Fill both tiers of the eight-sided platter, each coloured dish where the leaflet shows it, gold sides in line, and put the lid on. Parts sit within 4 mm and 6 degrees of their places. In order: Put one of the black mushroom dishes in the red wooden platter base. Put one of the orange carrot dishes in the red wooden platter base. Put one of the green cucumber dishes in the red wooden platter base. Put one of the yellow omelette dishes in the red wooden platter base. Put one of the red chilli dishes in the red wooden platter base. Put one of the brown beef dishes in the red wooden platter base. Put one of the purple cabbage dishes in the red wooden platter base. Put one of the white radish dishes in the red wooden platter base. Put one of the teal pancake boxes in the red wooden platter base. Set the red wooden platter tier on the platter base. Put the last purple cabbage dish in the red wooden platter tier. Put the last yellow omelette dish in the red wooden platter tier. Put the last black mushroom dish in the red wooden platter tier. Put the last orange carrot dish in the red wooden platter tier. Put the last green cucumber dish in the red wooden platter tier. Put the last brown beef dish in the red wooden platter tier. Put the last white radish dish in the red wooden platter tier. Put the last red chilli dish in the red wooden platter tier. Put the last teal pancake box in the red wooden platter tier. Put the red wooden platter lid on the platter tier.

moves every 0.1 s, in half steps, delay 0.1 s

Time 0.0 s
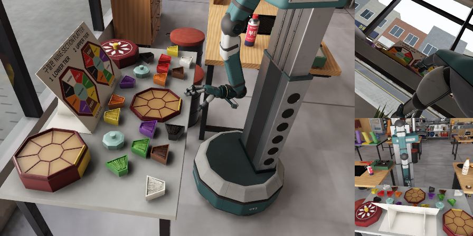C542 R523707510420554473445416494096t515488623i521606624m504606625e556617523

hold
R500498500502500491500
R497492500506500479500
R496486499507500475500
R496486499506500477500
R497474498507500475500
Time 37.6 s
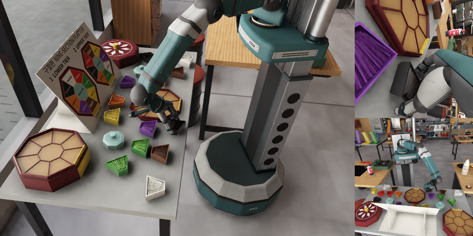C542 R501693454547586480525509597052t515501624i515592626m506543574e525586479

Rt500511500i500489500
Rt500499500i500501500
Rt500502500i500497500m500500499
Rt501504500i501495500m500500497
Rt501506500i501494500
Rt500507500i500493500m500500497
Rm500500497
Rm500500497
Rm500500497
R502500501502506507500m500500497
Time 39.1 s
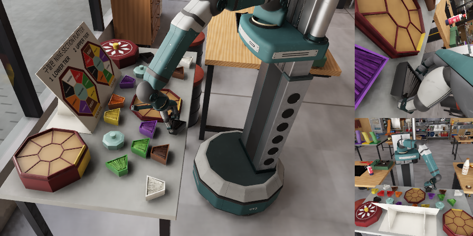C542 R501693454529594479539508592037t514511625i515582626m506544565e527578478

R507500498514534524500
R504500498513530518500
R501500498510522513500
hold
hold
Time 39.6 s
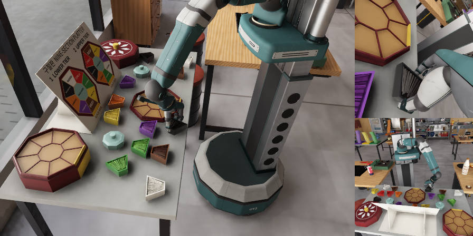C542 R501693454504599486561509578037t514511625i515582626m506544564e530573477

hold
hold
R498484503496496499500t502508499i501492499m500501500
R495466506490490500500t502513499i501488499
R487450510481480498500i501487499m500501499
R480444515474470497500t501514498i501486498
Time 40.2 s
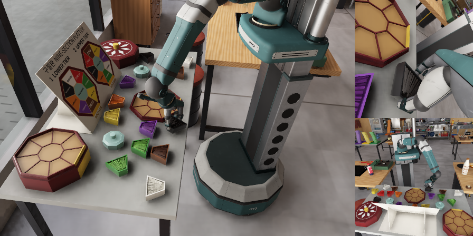C542 R501688455505598482558512580037t515512625i515582626m506544564e530565479

R472452519464456500500
R467468522458444502500m500500499
R462486526455434505500
R460496527457428509500
R460502527460422514500
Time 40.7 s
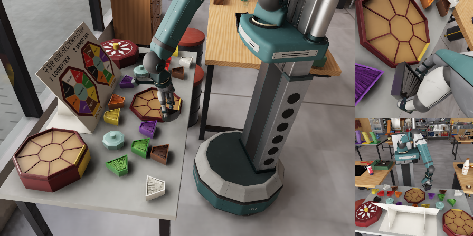C542 R494679459517588457522540589037t516512624i515582625m506545563e529553488

R459500526467420519500
R459500526471416523500
R460500527476414527500
R462500526484414530500
R463496527489412533500
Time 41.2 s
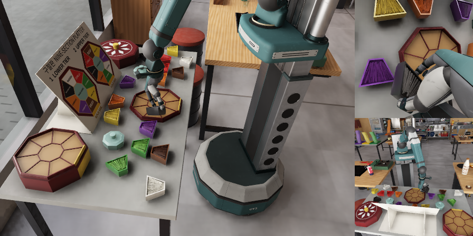C542 R483680467540580455446560559037t516512624i515582625m506545563e526548499

R466496527496410537500
R466496527502410540500
R468498528508412542500
R470498528515414542500t500514499
R473498527518420542500
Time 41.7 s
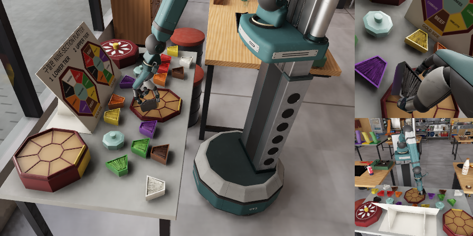C542 R474679474536592484407537502037t516512624i515582625m506545563e525546503

R479498527522426540500
R483506522521440535500
R486514517519454528500
R493518512513470518500
R497516508508482512500
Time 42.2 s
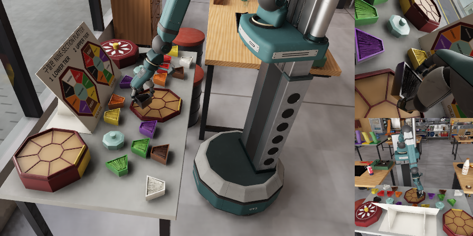C542 R467681481502599516416510447037t515512624i515582625m506545563e524547505

R499510504503492505500
hold
hold
hold
R500512500499502502500t499512499i502488499
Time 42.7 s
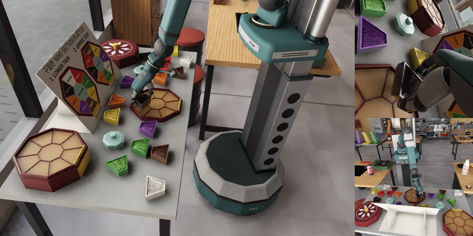C542 R467683482498598518419509443037t515512624i515582625m506545563e523548505

R499524502t499510499i502489499
R499530502499502502500t499509499i501490499
R500528500i500491500
R500524500t500508500i500492500
R500520500t500506500i500494500
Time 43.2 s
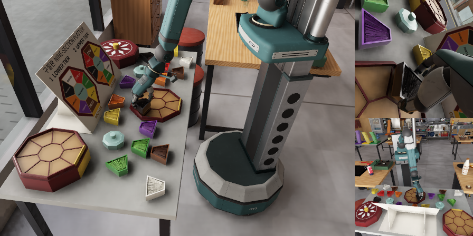C542 R466690482497598517418508443037t514511624i515582626m506545563e520554504

R500512500t500502500i500498500
Rt500499500i501501500
Rt500497500i501503500
Rt500495500i501505500
Rt501495500i500505500m500499505
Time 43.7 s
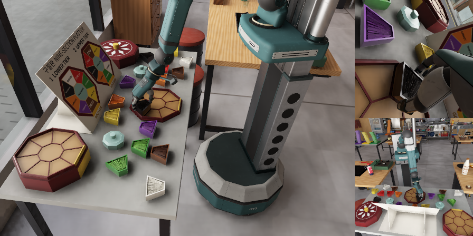C542 R466691482497598517418507443041t514509624i516584626m506545563e520555504

Rt501497500i499503500m500498507
Rm500499509
Rm500500506
Rm500501504
hold
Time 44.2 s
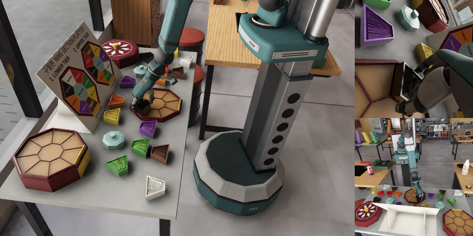C542 R466691482497598517418507443046t515505624i515588626m506543573e520555504

hold
R500484500m500500501
R504466498t500495500i500505500
R525448484496502499500
R550436466490506497500t500496500
R585432445483508496500
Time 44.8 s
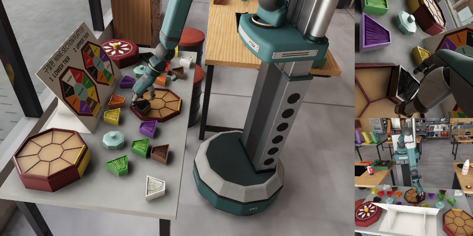C542 R468685481497599516418507444051t515502624i515592626m506544574e523549504

R612438433478510493500
R628458433475512490500
R629480441476512488500
R609494456480510489500
R581500470485506490500
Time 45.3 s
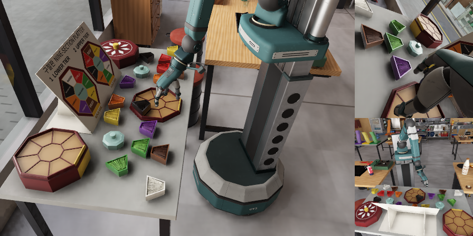C542 R496672466504600497413502451053t515501624i515593626m506544574e538534497

R545502482491504495500
R517502491
hold
hold
hold
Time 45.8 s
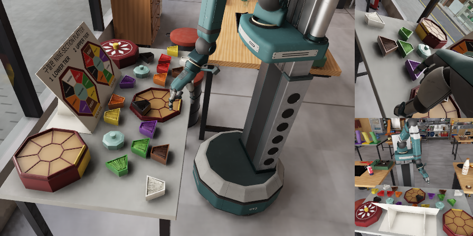C542 R507672461507599490411502454053t515501624i515593626m506544574e541533494

hold
B502500504
B507500516
R500500500 B515500532
R500500497 B523501548
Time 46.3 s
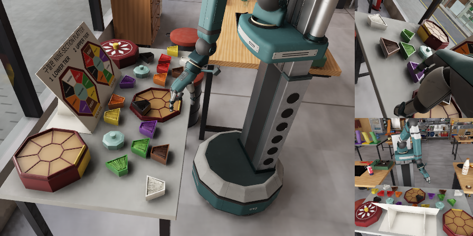C542 R508672458507599490413501451053t515501624i515593626m506544574e541533492

R500500497 B529502561
B532502568
B533502570
B531502567
B528502560
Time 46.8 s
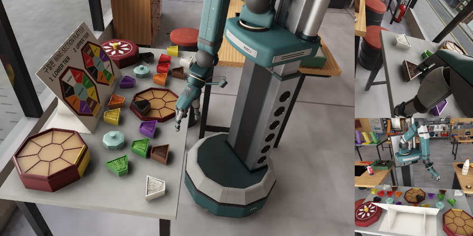C542 R513672433510599492426502432053t515501624i515593626m506544574e538533475

B523501548
B516501533
R500500503500500500500 B508500516
R500500503 B502500501
B499500492
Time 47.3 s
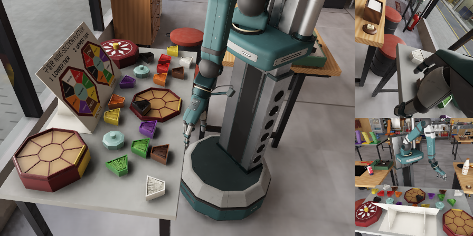C542 R519672419511599493436502424053t515501624i515593626m506544574e538533462

B499500485
B500500479
B500500472
R499500502 B500500466
R499498502 B500500460
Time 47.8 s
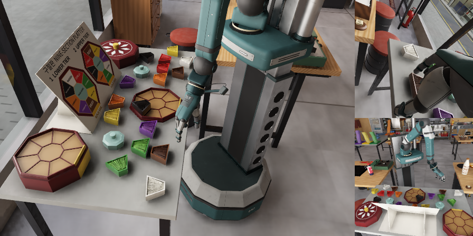C542 R511672424510599493430502428053t515501624i515593626m506544574e534533465

B500500455
B500500449
B500500444
R499500502 B500500439
B500500434
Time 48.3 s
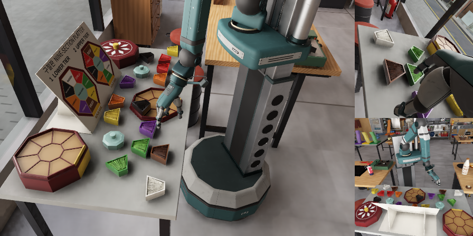C542 R492672441508599491417502444053t515501624i515593626m506544574e522533477

B500500430
B500500426
B500500422
B500500420
R499500502 B500500417
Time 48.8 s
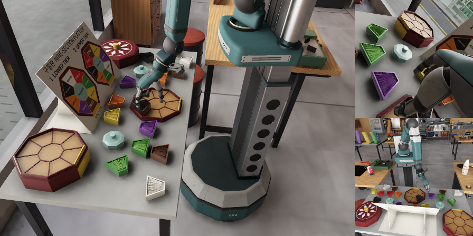C542 R474672466506599489406502466053t515501624i515593626m506544574e513533491

B500500416
B500500414
B500500412
B500500412
B500500411
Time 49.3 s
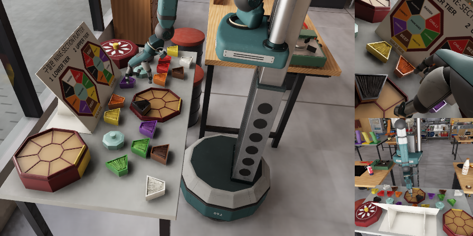C542 R460672506502599488400502500053t515501624i515593626m506544574e506533519

B500500412
B500500413
B500500415
B500500416
B500500418
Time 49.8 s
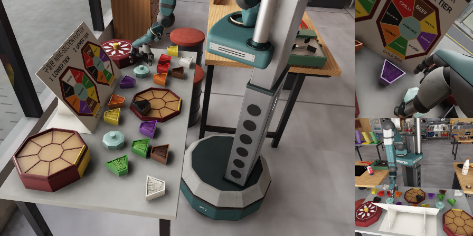C542 R460672541498599488404502528053t515501624i515593626m506544574e507533539

B500500422
B500500425
B500500428
B500500432
B500500437
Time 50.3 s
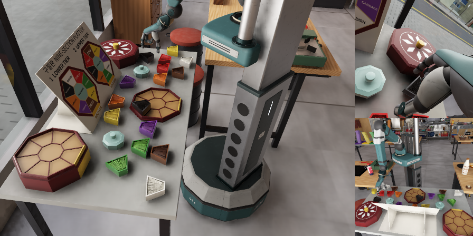C542 R469672575495599489416502554053t515501624i515593626m506544574e514533560

B500500442
B500500447
R500500500 B500500453
B500500458
B500500464
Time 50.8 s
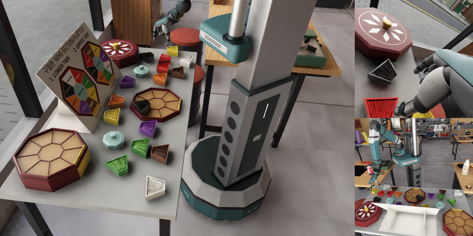C542 R481672596493599490428502569053t515501624i515593626m506544574e522533573

B500500470
R501500498 B500500477
B500500483
R498500499 B500500490
hold
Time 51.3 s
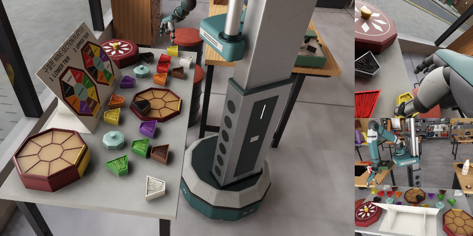C542 R488672605492599491434502575053t515501624i515593626m506544574e527533579

hold
R498500499
R492500494500498500500
R481500485499496502500
R458500469498494503500
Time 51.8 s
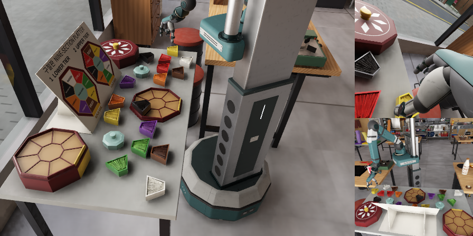C542 R486672603491599490434502575053t515501624i515593626m506544574e527534578

R436500452496490505500
R418500427493484505500
R405500407492482507500
R404500390489482507500
R405500376489480507500
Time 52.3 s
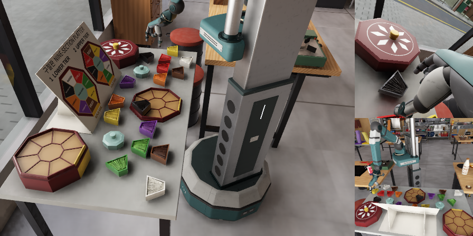C542 R465672584489598483424503565053t515501624i515593626m506544574e517536567

R412500366489480507500
R419500358489480507500
R426500352489480504500
R435500344489480504500
R446500337489480504500
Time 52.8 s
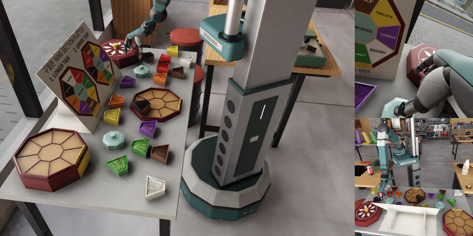C542 R445672548489595472413505550053t515501624i515593626m506544574e508540547

R458500331488480503500
R469506327488480503500
R479514330489480501500
R490528346489482501500
R498536374492486501500
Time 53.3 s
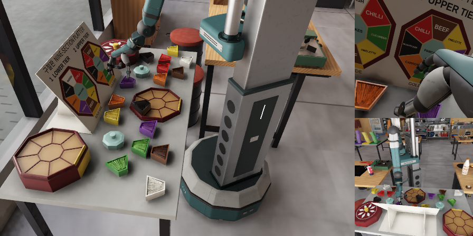C542 R437674509494592462406507534053t515501624i515593626m506544574e505544530

R504536411494490501500
R504530444496494499500
R504518473497498500500
hold
hold
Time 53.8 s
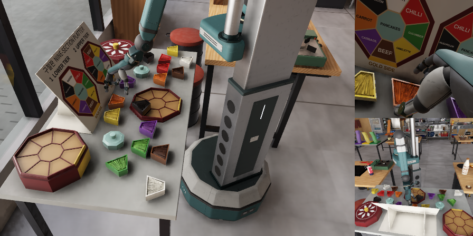C542 R438682493496591458404509528053t515501624i515593626m506544574e503552519

hold
hold
R498516499
R500534500
R500544500
R500542500
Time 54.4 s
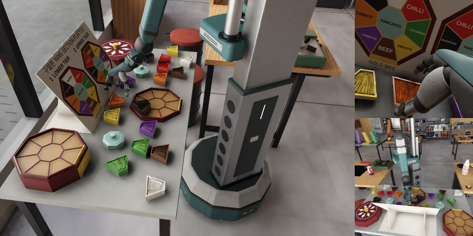C542 R438685492496591458404509528053t515501624i515593626m506544574e502555518

R500532500
R502522501
hold
hold
R500500500
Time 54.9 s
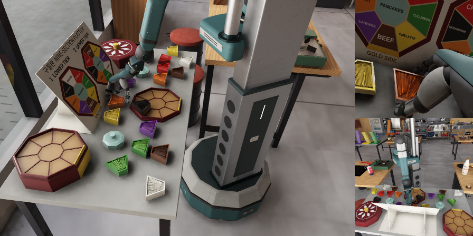C542 R438692492496591458404509528053t515501624i515593626m506544574e499561518

Rt500512500i500489500
hold
Rt500511500i500489500
Rt500499500i500501500
Rt500501500i500498500m500500498
Rt501503500i501496500m500500497
Rt501506500i501494500m500500497
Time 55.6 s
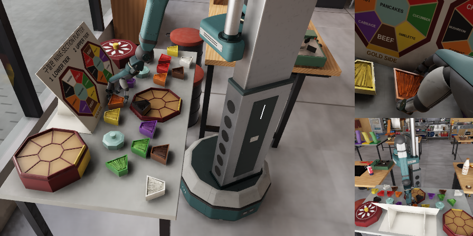C542 R438693492496591458404509528040t515509625i515584626m506544573e499562518

Rt500507500i500493500m500500497
Rm500500497
Rm500500497
Rm500500497
R500500500506492499500m500500497
R497498498518478497500
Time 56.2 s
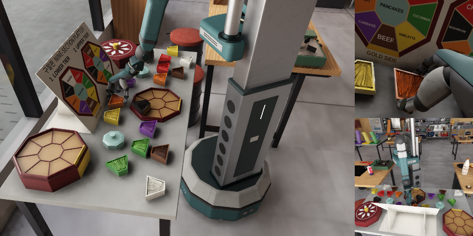C542 R438693492496591458404509528038t515510625i515583626m506544568e499562518

R497498495528464494500m500501498
R496498492534454496500
R496498492537446499500
R496498492537442501500
R497500490536440506500
